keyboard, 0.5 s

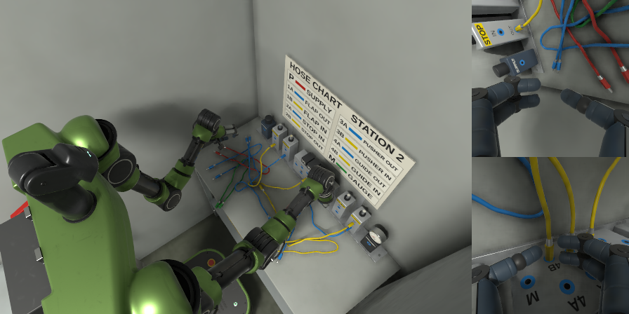R 218 1221 545, -15 90 41, -57 -41 71, 18, tips 0 -18 129, 12 16 130, -12 17 131. L -134 1126 811, 54 77 35, -79 60 -11, 23, tips 0 21 130, 12 -20 130, -12 -20 131. Base. Camera 1277, -8 85 52, 100 10 0

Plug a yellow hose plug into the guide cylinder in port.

R> a1 r6 s5 x1
